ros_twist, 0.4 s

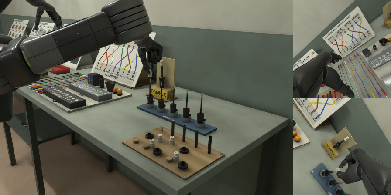R 587 -185 961, 4 -13 -99, 96 29 0, 2, tips 16 34 124, 16 58 126, 7 45 63, -10 43 56, -22 42 51. L 438 362 1104, 0 0 -100, -100 0 0, 96, tips 15 12 123, 21 -106 124, 4 -106 125, -13 -107 122, -28 -104 102. Base. Camera -113 -926 1197, 64 70 -32, 74 -68 0

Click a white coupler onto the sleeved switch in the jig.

right_twist: {linear: {x: -0.002, y: -0.003, z: -0.003}, angular: {x: 0.00, y: 0.00, z: 0.00}}
right_gripper: {position: 0.000}
right_thumb: {thumb_x: 0.000, thumb_y: 0.000, thumb_z: 0.000}
right_index: {index_x: 0.000, index_y: 0.000, index_z: 0.000}
right_middle: {middle_x: 0.000, middle_y: 0.000, middle_z: 0.000}
right_ring: {ring_x: 0.000, ring_y: 0.000, ring_z: 0.000}
right_little: {little_x: 0.000, little_y: 0.000, little_z: 0.000}
left_twist: {linear: {x: 0.000, y: 0.000, z: 0.000}, angular: {x: 0.00, y: 0.00, z: 0.00}}
left_gripper: {position: 0.096}
left_thumb: {thumb_x: 0.000, thumb_y: 0.000, thumb_z: 0.000}
left_index: {index_x: 0.000, index_y: 0.000, index_z: 0.000}
left_middle: {middle_x: 0.000, middle_y: 0.000, middle_z: 0.000}
left_ring: {ring_x: 0.000, ring_y: 0.000, ring_z: 0.000}
left_little: {little_x: 0.000, little_y: 0.000, little_z: 0.000}
cmd_vel: {linear: {x: 0.000, y: 0.000}, angular: {z: 0.000}}
